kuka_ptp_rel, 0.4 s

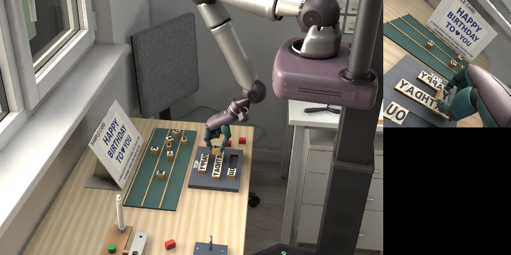R joints 13 87 -2 124 -16 -67 -10, 335 -14 75, 0 0 -100, 99 15 0, 11, tips 15 28 124, 15 64 125, 7 44 63, -10 42 56, -22 42 51. Torso joints 914. Base. Camera 11 1352 986, 25 -82 -51, -96 -29 0

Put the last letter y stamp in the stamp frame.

PTP_REL {A1 -0.32, A2 8.31, A3 0.67, A4 0.33, A5 1.38, A6 -8.31, A7 -2.41}
GRIP(0.0)
